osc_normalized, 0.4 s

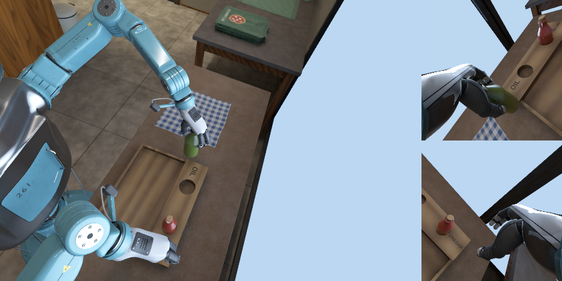R 560 -130 212, 0 0 -100, 100 0 0, 62, tips 15 8 125, 21 85 125, 4 86 125. L 577 245 155, 0 0 -100, -90 43 0, 48, tips 15 -12 124, 21 -76 125, 3 -75 125. Base. Camera 618 -215 827, 2 58 -82, 97 18 15

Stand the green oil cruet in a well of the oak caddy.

[0.000, 0.000, 0.000, 0.000, 0.000, 0.000, -0.30, 0.000, 0.000, 0.000, 0.000, 0.000, 0.000, 0.000, 0.000, 0.000, 0.036, -0.271, -0.010, 0.000, 0.000, 0.000, 0.30, 0.000, 0.000, 0.000, 0.000, 0.000, 0.000, 0.000, 0.000, 0.000, 0.000, 0.000, 0.000]
